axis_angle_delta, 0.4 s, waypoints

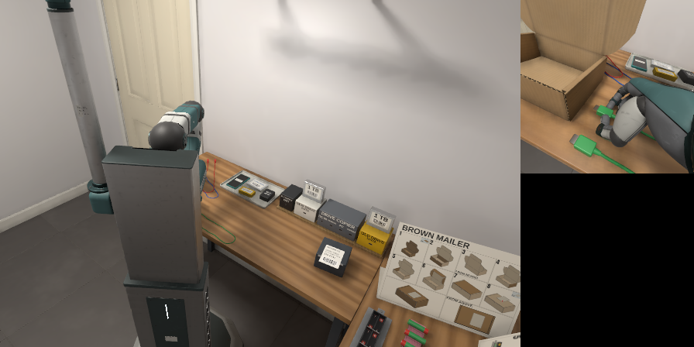R 372 31 5, 26 41 -88, 84 -55 0, 5, tips 18 33 106, 18 62 107, 6 45 63. Base. Camera -844 -289 1005, 84 -1 -54, 3 -100 6

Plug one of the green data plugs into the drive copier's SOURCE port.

position: -0.4 -4.3 4.6; rotation: -0.02 0.00 -1.00 8.1; gripper: 0.0; thumb: 0.0 0.6 -0.3; index: 0.1 -0.7 -0.3; middle: 0.0 0.0 0.0
base: 0.0 0.0 0.0
